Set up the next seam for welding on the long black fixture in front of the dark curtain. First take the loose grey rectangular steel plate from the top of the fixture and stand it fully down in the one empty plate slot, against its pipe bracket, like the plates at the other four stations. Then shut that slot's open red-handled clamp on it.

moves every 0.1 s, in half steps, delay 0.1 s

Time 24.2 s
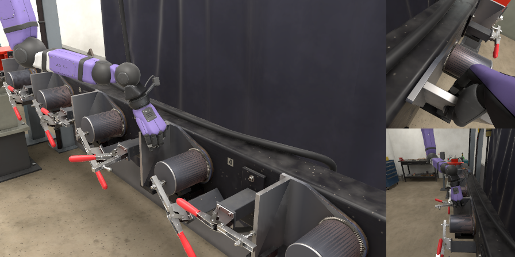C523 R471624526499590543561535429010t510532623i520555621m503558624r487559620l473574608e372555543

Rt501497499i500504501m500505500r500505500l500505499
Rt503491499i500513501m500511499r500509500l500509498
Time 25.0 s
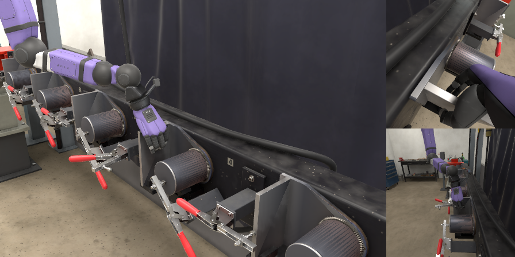C523 R471625527499590544561536429031t515524622i521570623m504570623r487571620l472584606e372555543

R496458497t500501500l500493501
R494450497l500493501
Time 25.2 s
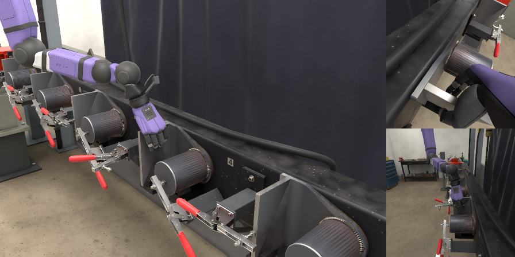C523 R470622527499590544561536429031t515524622i521570623m504570623r487571620l472580607e372555543

R489446492l500494501
R486448491
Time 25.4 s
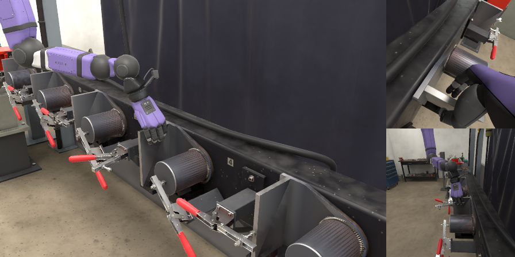C523 R470616526499590544561535429030t515525622i521570623m504570623r487571620l472576607e371556544

R489460492
R494474497
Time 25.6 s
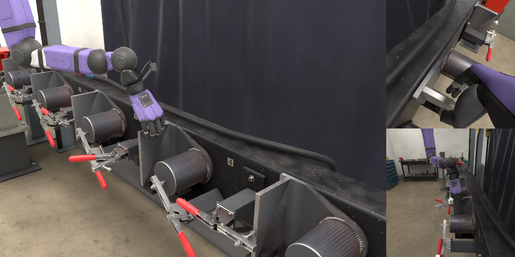C523 R468610525499590544561535429030t515525622i521570623m504570623r487571620l472572608e369556544

R497488499
R500496500
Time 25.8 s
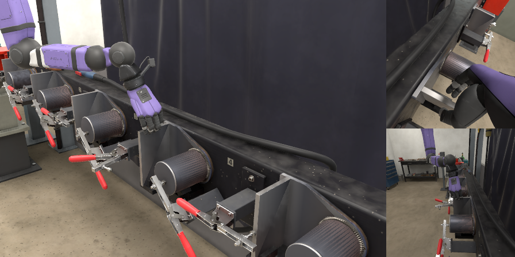C523 R467607525499590544561536429030t515525622i521570623m504570623r487571620l472572608e369556543

hold
hold
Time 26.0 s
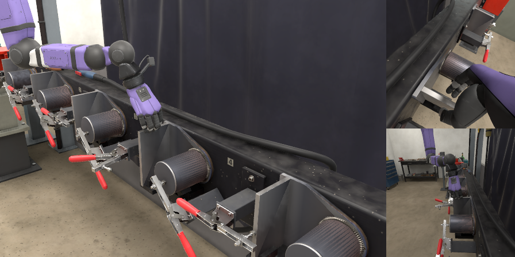C523 R467607525499590544561536429030t515525622i521570623m504570623r487571620l472572608e369556543

hold
B500499500
B500491500
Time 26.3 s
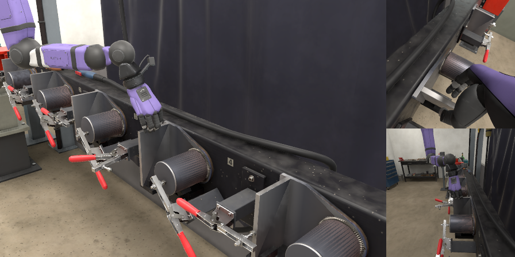C523 R468607525499590544561536429030t515525622i521570623m504570623r487571620l472572608e369556543

B500476500
B500460500
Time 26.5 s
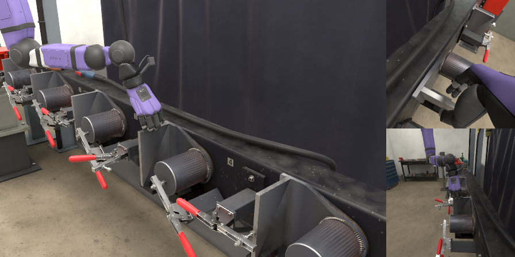C523 R466607524499590544561536429030t515525622i521570623m504570623r487571620l472572608e366556541

B500449500
B500445500
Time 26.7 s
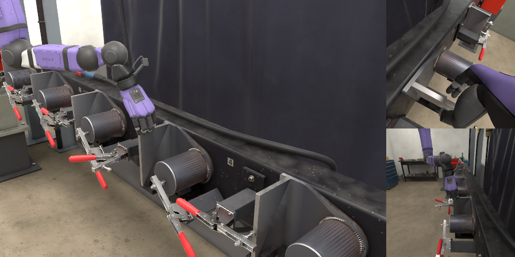C523 R461607519498590544561536429030t515525622i521570623m504570623r487571620l472572608e362556537

B500448499
R500500500 B500457499
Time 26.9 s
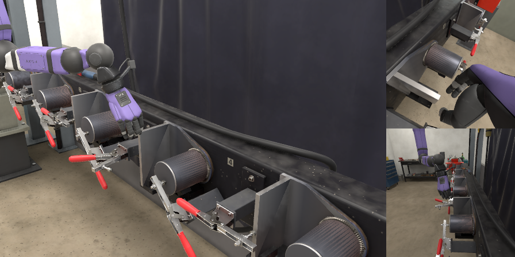C523 R450607509498590544561536429030t515525622i521570623m504570623r487571620l472572608e349556526

B500471500
B500488500
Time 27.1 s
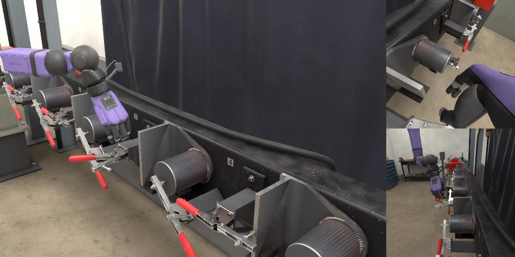C523 R443607503499590544561536429030t515525622i521570623m504570623r487571620l472572608e344556521

hold
hold
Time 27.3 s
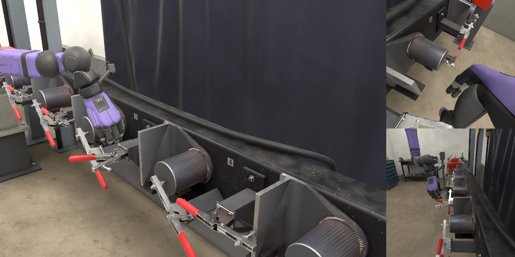C523 R441607502499590544561536429030t515525622i521570623m504570623r487571620l472572608e343556521

hold
hold
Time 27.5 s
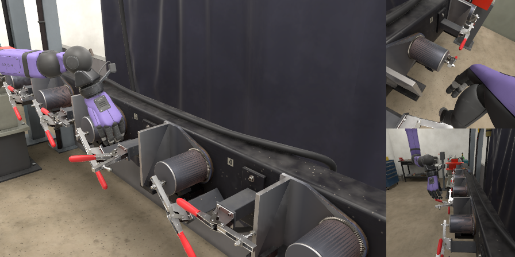C523 R442607503499590544561536429030t515525622i521570623m504570623r487571620l472572608e343556521

hold
hold
R481504499497494495500t500505500i500498501m500495500r500493500l500496500
